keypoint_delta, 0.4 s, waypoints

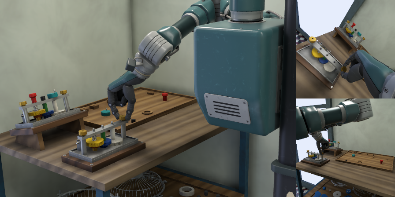R -85 423 1331, 0 100 0, -88 0 48, 7, tips 13 30 125, 16 61 125, 7 44 72, -10 41 64, -22 40 58. Camera 518, -1 27 96, 100 3 0

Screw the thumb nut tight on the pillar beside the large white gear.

R500500500507499496493499503t500494500i501505501m500500499r500500500l500500500
